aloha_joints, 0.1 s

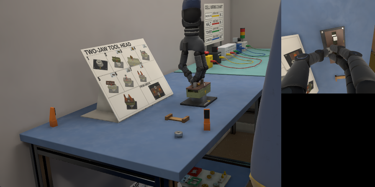R joints 116 38 -120 99 -73 17 -43, 804 -263 962, 1 1 -100, -98 -20 -1, 0, tips 0 -9 173, 15 14 177, -15 13 176. Torso joints 631. Camera -172 577 1233, 83 -50 -25, -53 -85 -7
[2.028, 0.660, -2.102, 1.725, -1.270, 0.305, -0.756, 0.00, 0.000, -0.009, 0.173, 0.015, 0.014, 0.177, -0.015, 0.013, 0.176, 0.631]

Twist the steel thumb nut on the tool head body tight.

[2.025, 0.653, -2.106, 1.719, -1.275, 0.311, -0.767, 0.11, 0.000, -0.022, 0.177, 0.015, 0.021, 0.178, -0.015, 0.020, 0.178, 0.631]
